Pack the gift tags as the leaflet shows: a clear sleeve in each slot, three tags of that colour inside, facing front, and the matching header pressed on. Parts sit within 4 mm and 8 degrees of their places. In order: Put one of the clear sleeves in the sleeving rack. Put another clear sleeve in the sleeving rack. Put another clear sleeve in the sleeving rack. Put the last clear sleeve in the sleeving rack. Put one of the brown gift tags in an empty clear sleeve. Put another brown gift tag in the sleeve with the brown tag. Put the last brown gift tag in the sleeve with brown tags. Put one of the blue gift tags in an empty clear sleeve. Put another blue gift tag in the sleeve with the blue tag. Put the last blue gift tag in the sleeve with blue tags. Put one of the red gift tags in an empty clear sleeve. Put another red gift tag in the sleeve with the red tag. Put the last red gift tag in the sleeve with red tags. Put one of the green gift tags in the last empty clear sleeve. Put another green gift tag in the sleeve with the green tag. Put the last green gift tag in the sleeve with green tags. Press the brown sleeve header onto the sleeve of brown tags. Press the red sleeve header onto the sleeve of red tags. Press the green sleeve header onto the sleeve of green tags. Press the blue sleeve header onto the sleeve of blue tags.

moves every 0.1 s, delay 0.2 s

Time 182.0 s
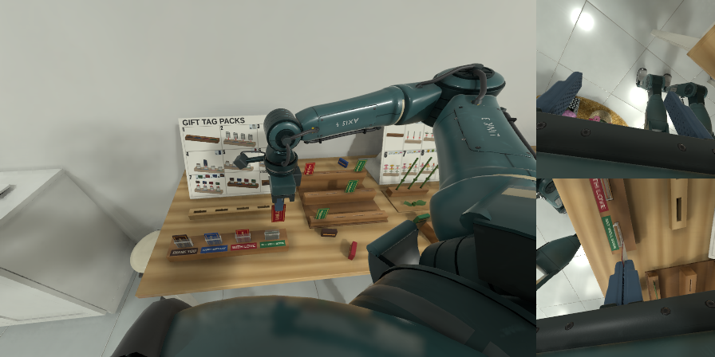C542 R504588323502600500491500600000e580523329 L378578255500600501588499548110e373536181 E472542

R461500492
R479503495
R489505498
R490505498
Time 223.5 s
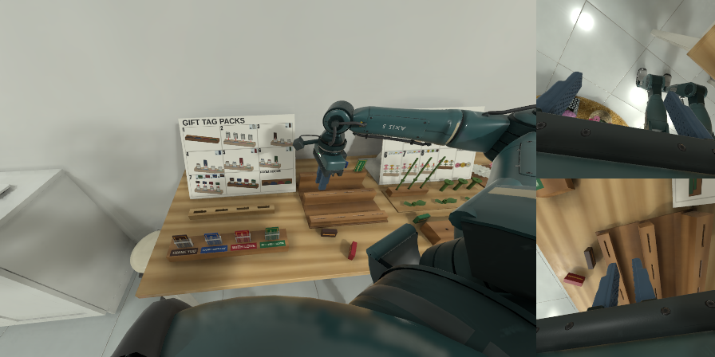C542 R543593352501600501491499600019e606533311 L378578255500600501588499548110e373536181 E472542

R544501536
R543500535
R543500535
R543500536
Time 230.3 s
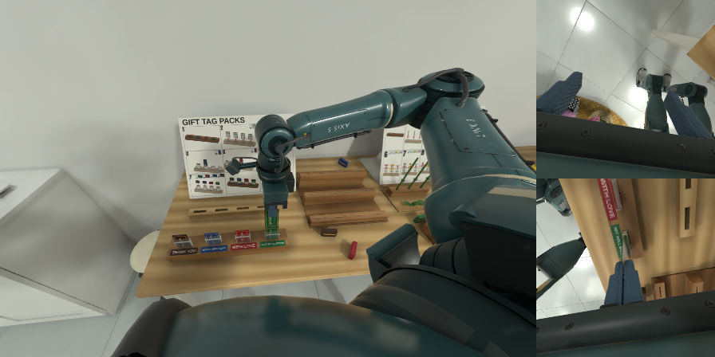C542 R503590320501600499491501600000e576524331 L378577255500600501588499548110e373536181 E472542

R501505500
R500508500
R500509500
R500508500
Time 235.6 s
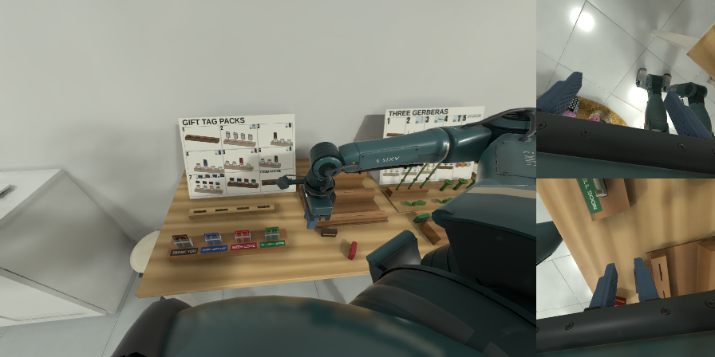C542 R532607325500600500497500600024e602534315 L378577255500600501588499548110e373536181 E472542

R534515505502506500500
R525513503501504500500
R514512502
R507512501
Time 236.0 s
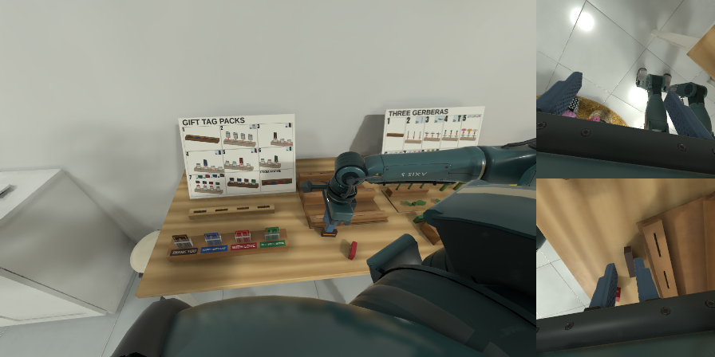C542 R546613326501600502506498600024e613537302 L378577255500600501588499548110e373536181 E472542

R506512501
R504507500
hold
hold
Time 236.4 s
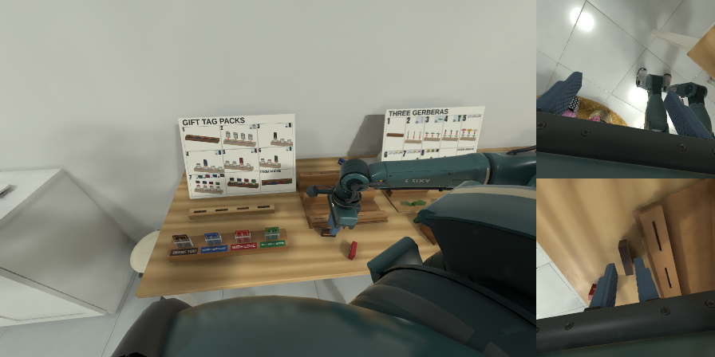C542 R550618327501600502506498600024e614538299 L378577255500600501588499548110e373536181 E472542

R499505501
R499509501
R499511501
R499511500
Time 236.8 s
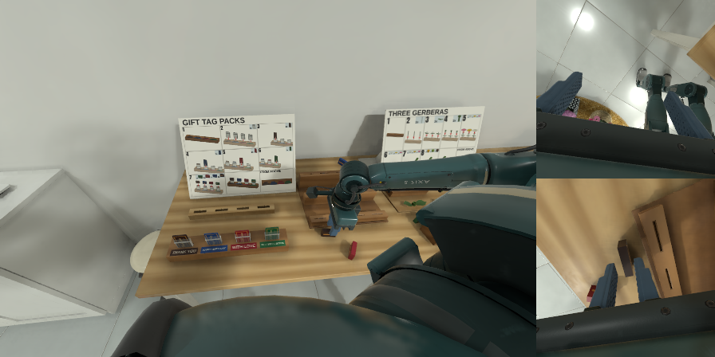C542 R550619327501600502506498600024e614538299 L378577255500600501588499548110e373536181 E472542

R499511500
R499510500
R499506501
R500502500
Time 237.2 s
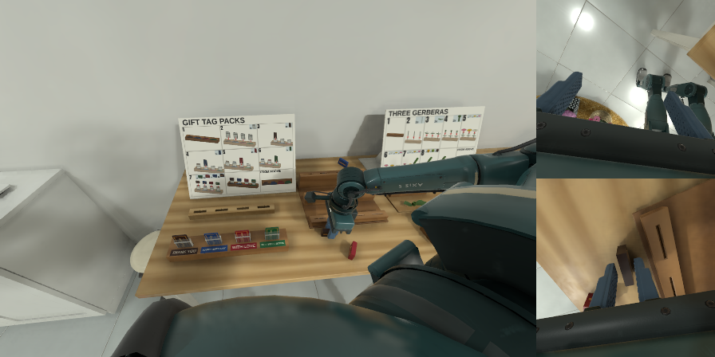C542 R549624327501600502507498600024e613538301 L378577255500600501588499548110e373536181 E472542

R500500500
hold
R500500500500500500476
hold
hold
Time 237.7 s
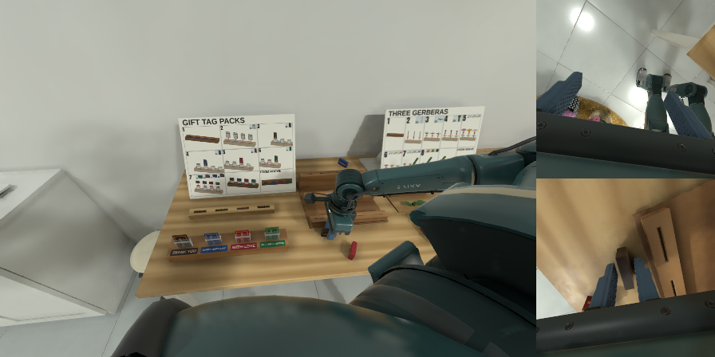C542 R549625327501600502507498600024e612539302 L378577255500600501588499548110e373536181 E472542

hold
hold
hold
R500488500
R499475500
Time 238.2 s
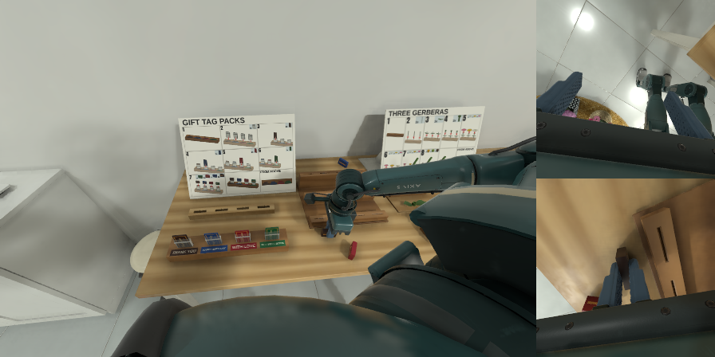C542 R549625327501600502506498600011e612539302 L378577255500600501588499548110e373536181 E472542

R494462499
R488454498
R485451498
R482454498
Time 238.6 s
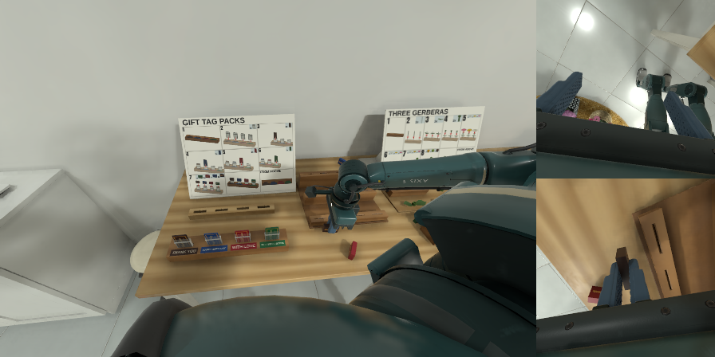C542 R548616327501600502507498600011e614538299 L378577255500600501588499548110e373536181 E472542

R470471496500499500500e482489527 Le500501500
R456489493500498500500e468485541
R449498493500497500500e477491529 Le500496499
R449499494e453487544
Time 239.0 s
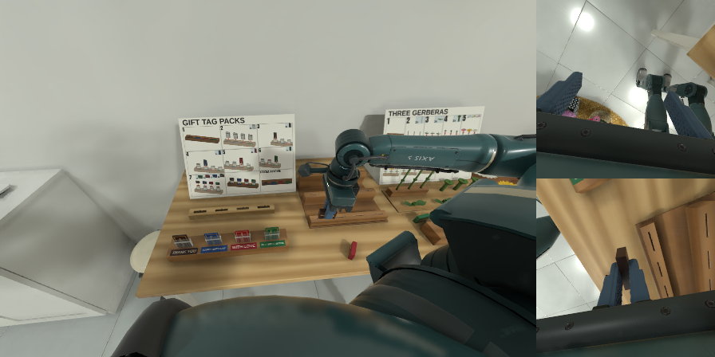C542 R540599326501600502506498600011e611536304 L378578255500600501588499548110e373537181 E472542

R449500495499498499500e446484543
R448499496500498499500
R448500494500498501500
R447499493500497501500
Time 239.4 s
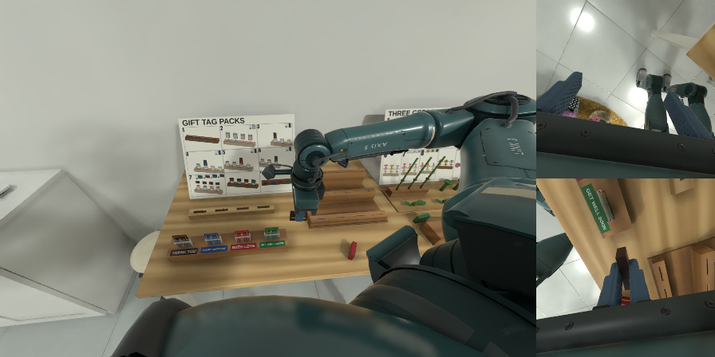C542 R518598323502600502503498600011e591529323 L378577255500600501588500548110e373535181 E472542

R448500493
R447501494500498501500e443496514
R447501494500498501500
R447501494500497501500
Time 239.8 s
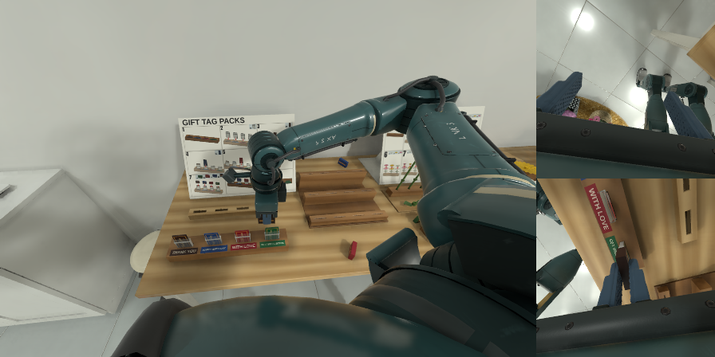C542 R496597321502600502499498600011e568527334 L378577255500600501588500548110e373535181 E472542

R448501494500497500500
R449501494500497500500
R449500494
R449500494500498501500
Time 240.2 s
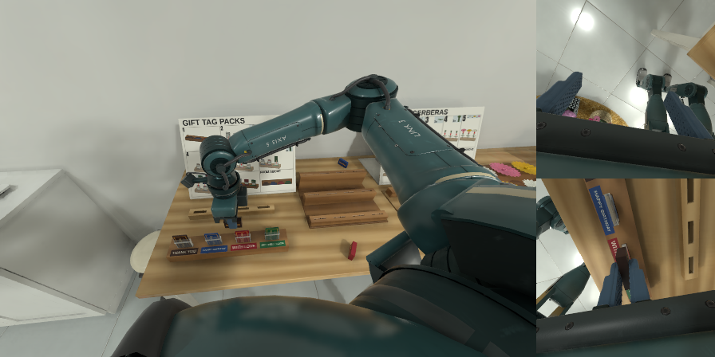C542 R474598318502600502496498600011e544527336 L378578255500600501588500548110e373535181 E472542

R448500494500498501500
R451502494501498501500
R464504496501498501500
R479507499
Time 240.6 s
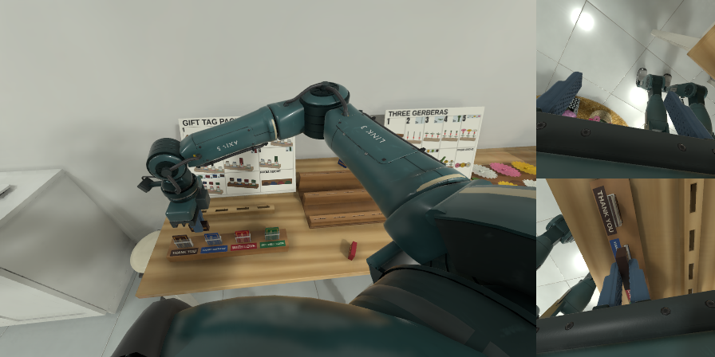C542 R452598316502600501493499600011e523530333 L378578255500600501588500548110e373535181 E472542

R489509501
R491509500
R494505499
hold
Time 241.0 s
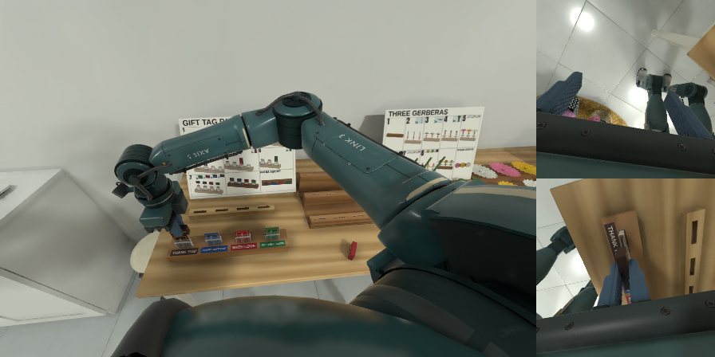C542 R441601314501600502491498600011e513532329 L378578255500600501588500548110e373535181 E472542

hold
hold
hold
R500501500
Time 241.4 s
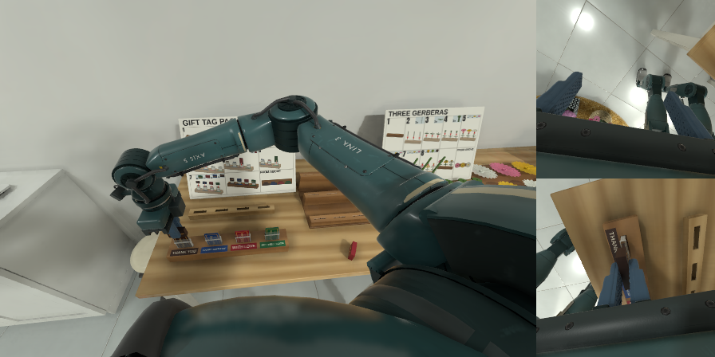C542 R440602314501600502491498600011e512533328 L378578255500600501588499548110e373535181 E472542

R500502501
R500504501
R500506500
R500506500
R501506500
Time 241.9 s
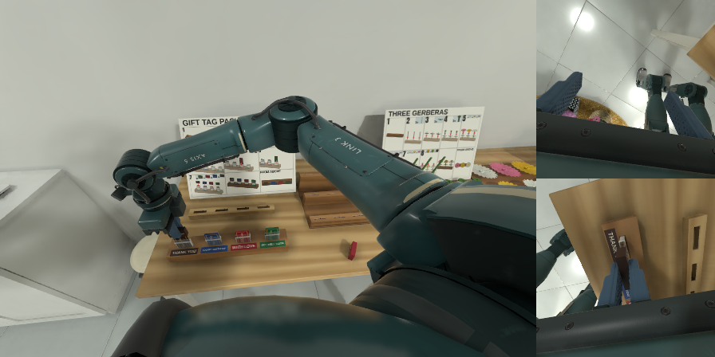C542 R440603314501600502491498600011e512534328 L378578255500600501588499548110e373535181 E472542

R501506500
R500506500
hold
hold
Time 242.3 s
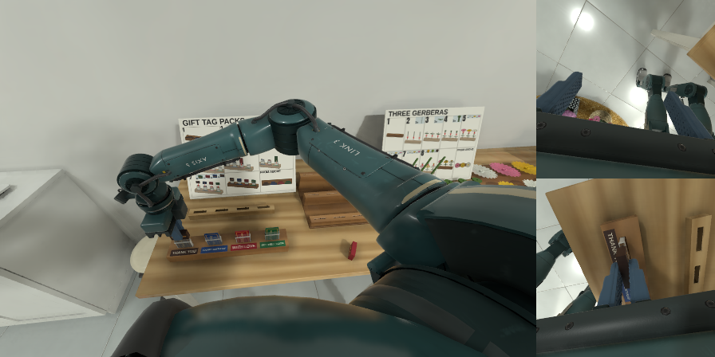C542 R440606314501600502491498600011e512535328 L378578255500600501588499548110e373535181 E472542

hold
hold
R500500500
hold
R499499500
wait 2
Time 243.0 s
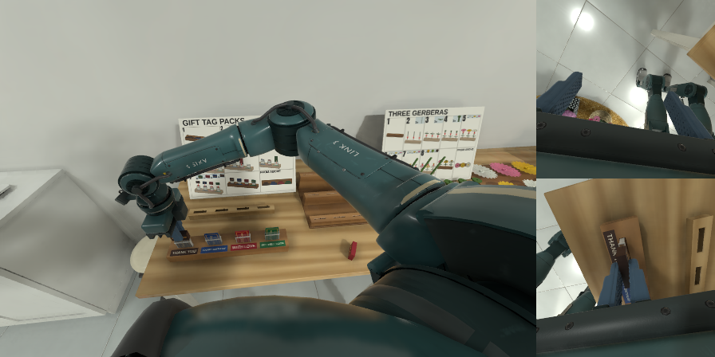C542 R440606314501600502491498600011e511536328 L378578255500600501588499548110e373535181 E472542

hold
R500500499
hold
R499501499
R499503500
R500504500
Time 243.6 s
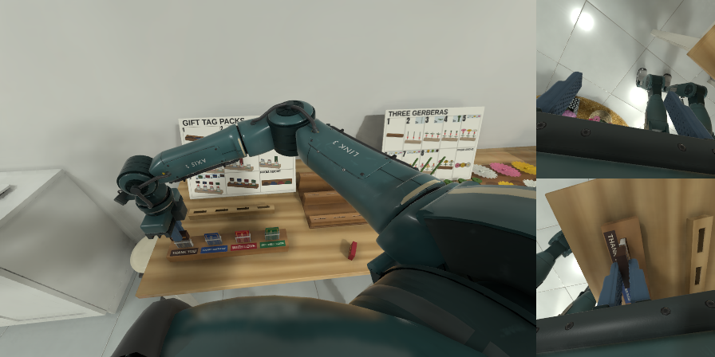C542 R439606314501600502491498600011e511535328 L378578255500600501588499548110e373535181 E472542

R501504500
hold
hold
R501503500
R501502501
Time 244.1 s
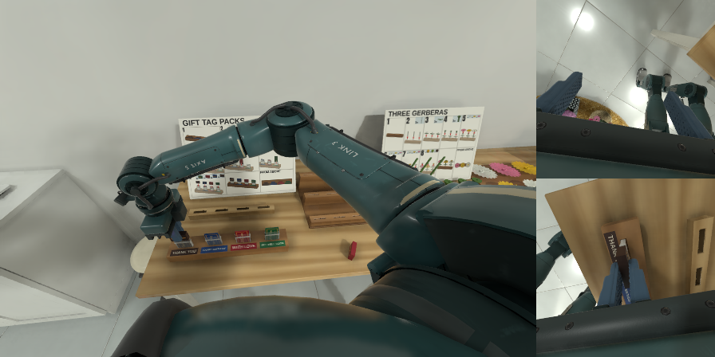C542 R439607314501600502491498600011e511536328 L378578255500600501588499548110e373535181 E472542

R501501501
hold
hold
hold
R500501500
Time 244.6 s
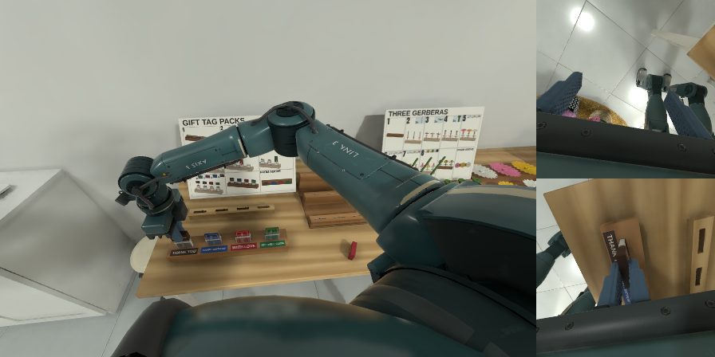C542 R440607314501600502491498600011e511536328 L378578255500600501588499548110e373535181 E472542

R500502500
R500503500
hold
R500501500
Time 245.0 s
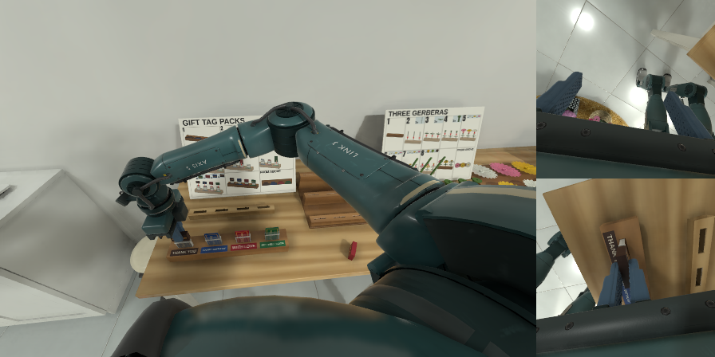C542 R440607314501600502491498600011e511536328 L378578255500600501588499548110e373535181 E472542

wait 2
R500502500
R500504500
R500505500
R500504499
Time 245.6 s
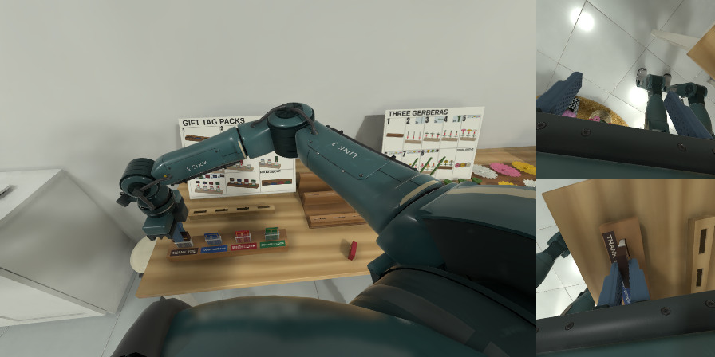C542 R440608314501600502491498600011e511536328 L378578255500600501588499548110e373535181 E472542

R500504499
R500504500
R500506500
R500507500
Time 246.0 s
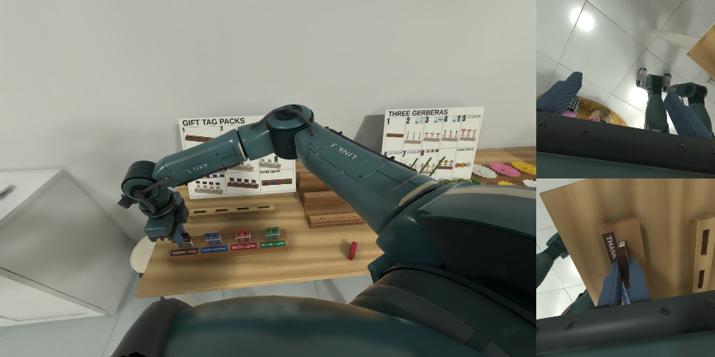C542 R439609314501600502491498600011e511537328 L378578255500600501588499548110e373535181 E472542

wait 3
R500506500
R500504500
R500501499
R500499499e499495500
R500496500
R500495500
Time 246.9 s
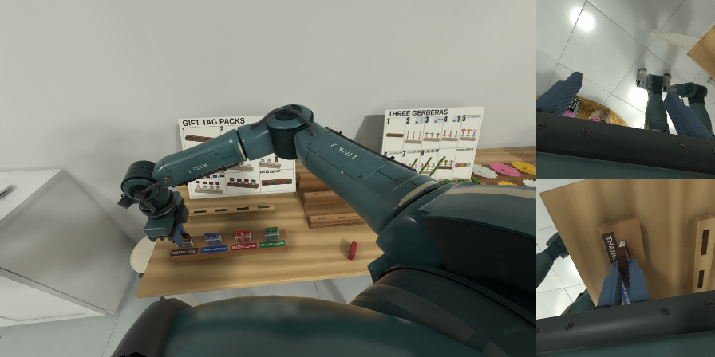C542 R440609314501600502491498600011e511537328 L378578255500600501588499548110e373535181 E472542

R500496500
hold
hold
hold
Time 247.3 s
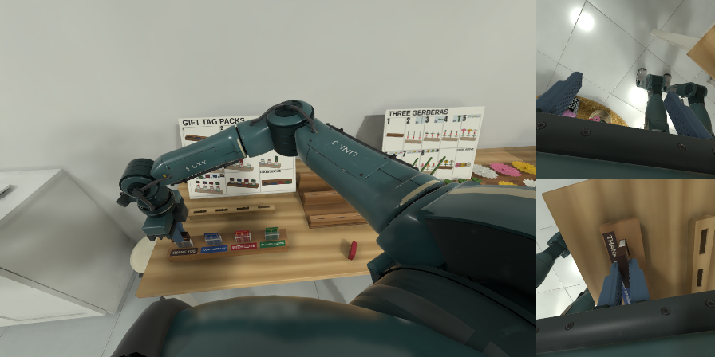C542 R440608314501600502491498600011e511535328 L378577255500600501588499548110e373535181 E472542

R500501500
R500503500
R500504500
R500504500
hold
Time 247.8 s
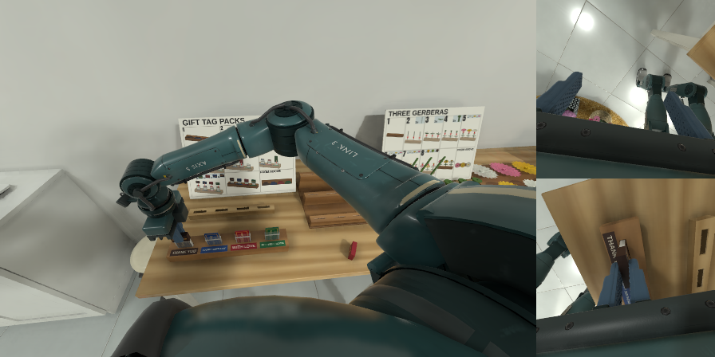C542 R439609314501600502491498600011e511535328 L378578255500600501588499548110e373535181 E472542

hold
hold
R500500500500500500515
R500500500500500500513
hold
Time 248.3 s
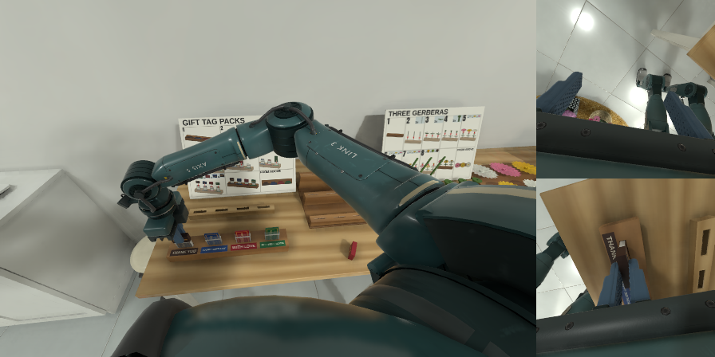C542 R439609314501600502491498600011e511536328 L378578255500600501588499548110e373535181 E472542

hold
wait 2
R500493500
R501486500
R500482500
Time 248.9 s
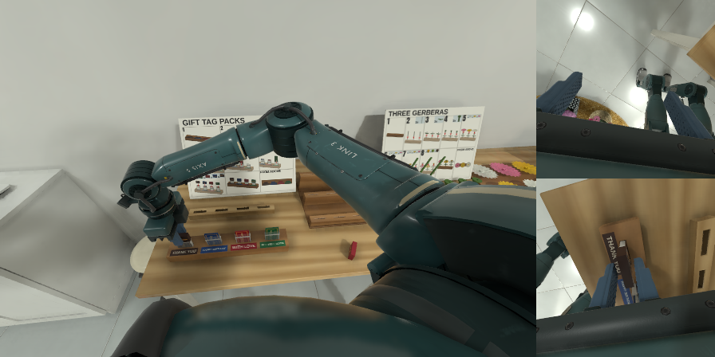C542 R440609314501600502491498600024e511536328 L378578255500600501588499548110e373535181 E472542

R500484500
R500490500
R500496500
hold
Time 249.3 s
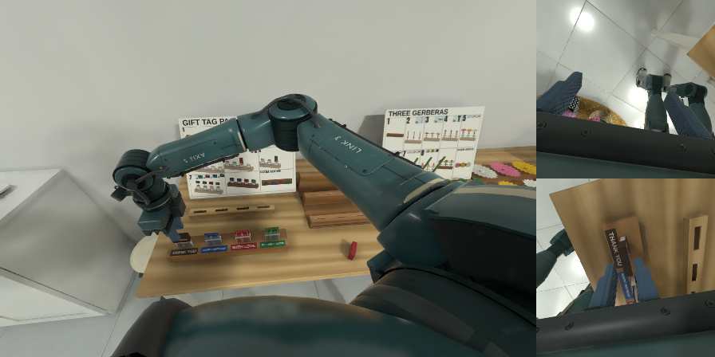C542 R440602314501600502491498600024e511533328 L378578255500600501588499548110e373535181 E472542

hold
R517499502
R536499504
R549499507500496500500
R553500507499491500500
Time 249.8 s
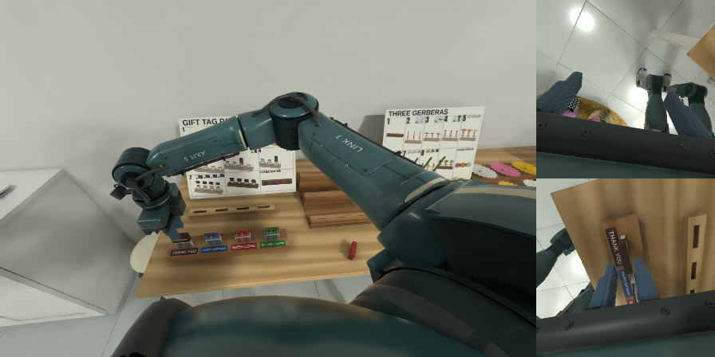C542 R442602314501600502491498600024e514532329 L378578255500600501588499548110e373535181 E472542

R553500505499488499500
R554501504500488499500
R554501505500488499500
R554502507500488500500
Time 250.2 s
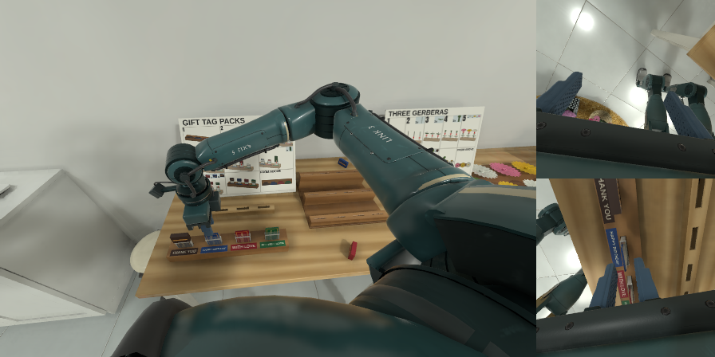C542 R463601317500600502481498598024e534530336 L378578255500600501588499548110e373535180 E472542

R555502507500488500500e556497497
R556502506500488499500e557497493 Le500502501
R556501505500488499500e557499487
R556501505500488499500e559502482
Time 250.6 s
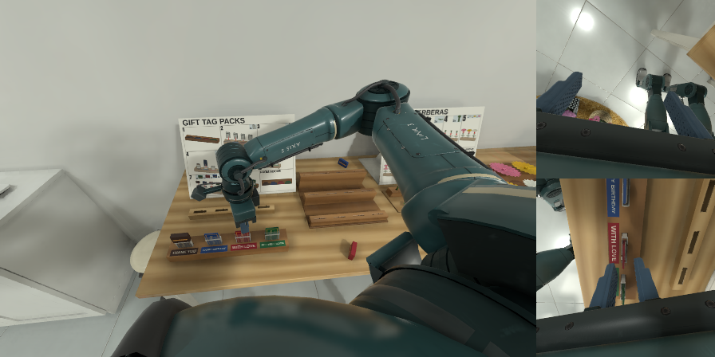C542 R486602319500600502464498593024e557529336 L378578255500600501588499548110e373535180 E472542

R556499505499488499500e560503476
R555500505499488499500e558505471
R550504503500487499500e552508469
R547507501500485499500 Le500499500
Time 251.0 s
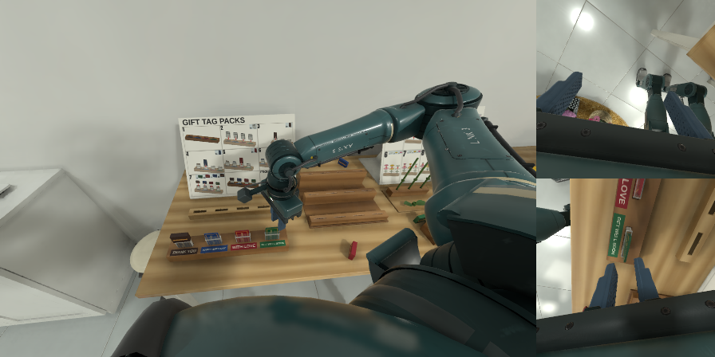C542 R509602321499600502448498585024e582529329 L378577255500600501588499548110e373535181 E472542

R546510499500484499500
R546510500500484500500
R546509500500484500500
R545510498500485499500
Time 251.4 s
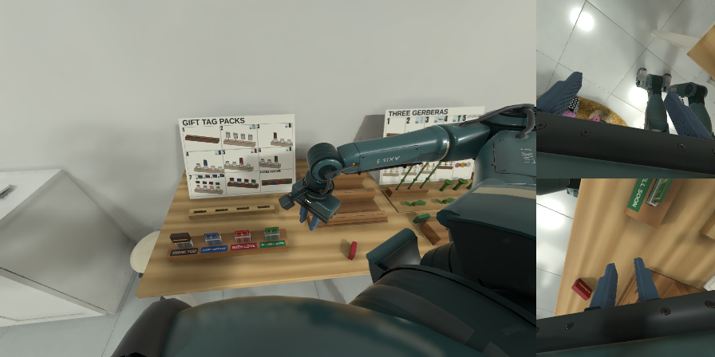C542 R527604322500600502433498575024e603534314 L378578255500600501588499548110e373536181 E472542

R541512492500487499500
R537514485500490499500
R536516482500491500500e519506450
R533515483500492500500e515505452
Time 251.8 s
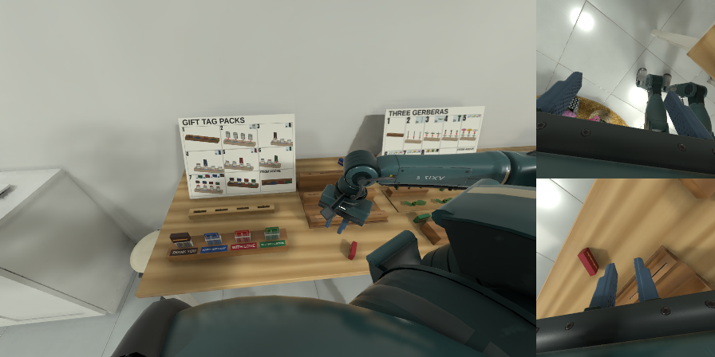C542 R548609320499600502417498556024e617538293 L378577255500600501588499548110e373535181 E472542

R522512488500495500500e508503468
R510509493e503501486
R504508496
R503507496
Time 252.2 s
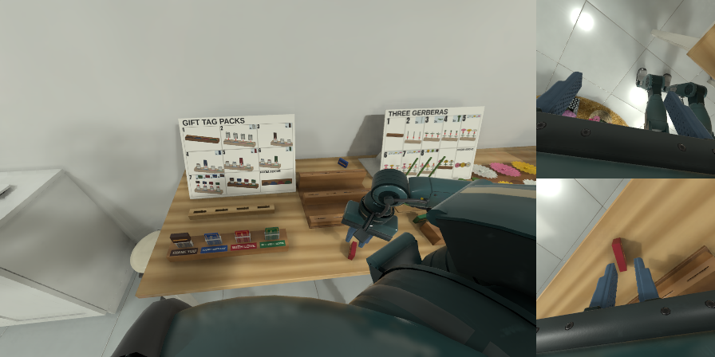C542 R561615314498600502412498547024e623541275 L378578255500600501588499548110e373535181 E472542

R502504497
hold
hold
R500505501
